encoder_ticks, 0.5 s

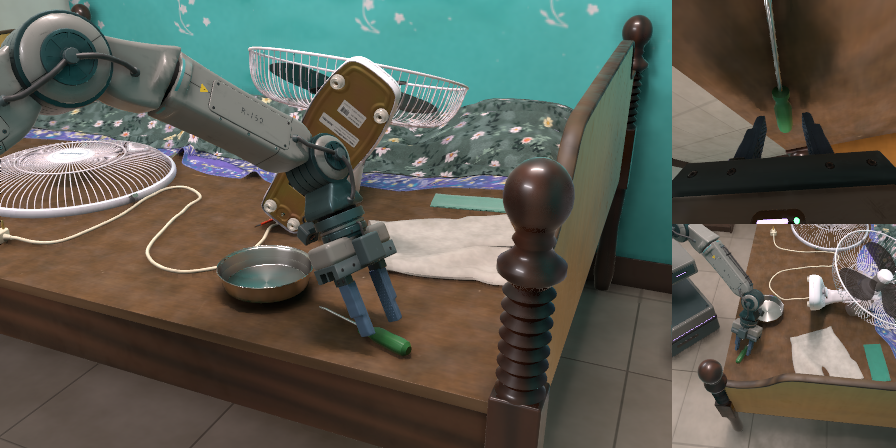R joints -31 58 -19 69 -18 53 96, 712 121 516, 21 -46 -86, 91 42 0, 43. Torso joints 157. Camera 390 -649 1007, 30 87 -39, 94 -33 -2
1701,2712,1830,2833,1847,2652,3142,43,157

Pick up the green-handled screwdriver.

1709,2732,1831,2828,1849,2635,3143,37,157
